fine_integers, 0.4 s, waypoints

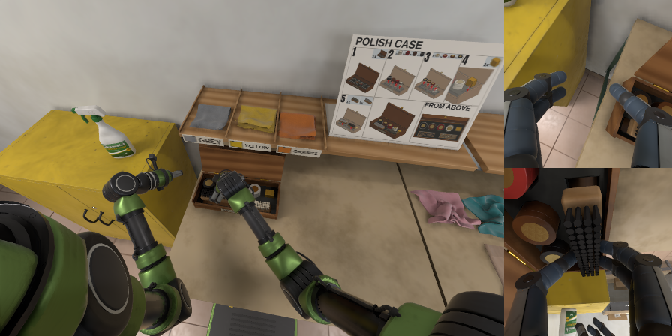R 494 223 889, 0 45 -89, -100 0 0, 24, tips 0 -21 145, 12 20 146, -12 20 146. L 510 411 970, 63 23 -74, 34 -94 0, 56, tips 0 37 145, 12 -36 147, -12 -36 147. Base. Camera 106 13 1631, 59 8 -80, 14 -99 0
49352,22299,88884,-19655,19632,4639,2394,0,-2108,14529,1152,2006,14627,-1151,1986,14632,50990,41142,97001,-27784,-4868,-10763,5601,0,3716,14540,1152,-3558,14657,-1151,-3633,14658,0,0,0

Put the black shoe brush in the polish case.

49289,22275,87155,-19630,19631,4631,897,0,-918,14169,1152,1030,14326,-1151,953,14341,50993,41147,96997,-27782,-4865,-10765,5563,0,3665,14545,1151,-3546,14648,-1151,-3678,14640,-5,3,0
